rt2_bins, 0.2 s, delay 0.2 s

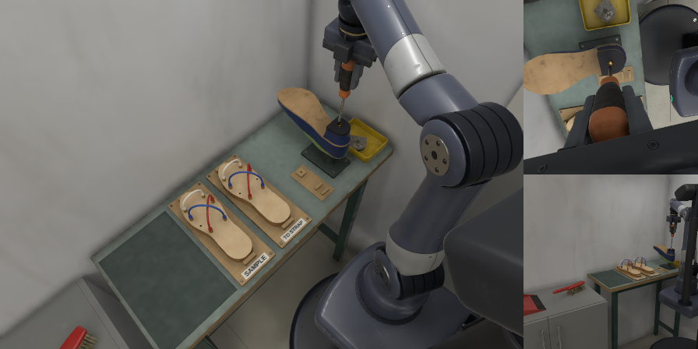R 387 -175 329, 1 0 -100, -100 -8 -1, 29. Base. Camera 56 363 884, 43 -35 -83, -70 -71 -7

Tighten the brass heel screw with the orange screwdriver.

0 129 128 128 128 128 57 255 128 128 128
